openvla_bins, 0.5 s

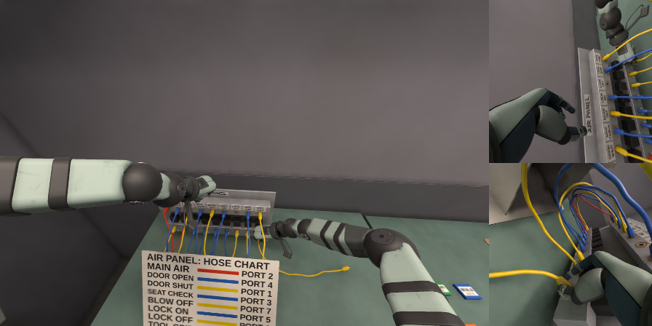R 63 348 740, -11 64 76, -98 -18 1, 4, tips 13 27 104, 14 48 106, 6 38 53, -8 36 47. L -131 108 530, -28 50 82, -71 47 -53, 17, tips 12 -19 105, 13 -60 105, 5 -36 62, -8 -34 55. Base. Camera 1596, 0 -82 -58

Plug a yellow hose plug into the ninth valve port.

127 126 131 128 128 128 1 128 128 128 128 128 128 128 128 128 128 128 128 128 128 128 128 128 128 55 128 128 128 128 128 128 128 128 128 128 128 128 128 128 128
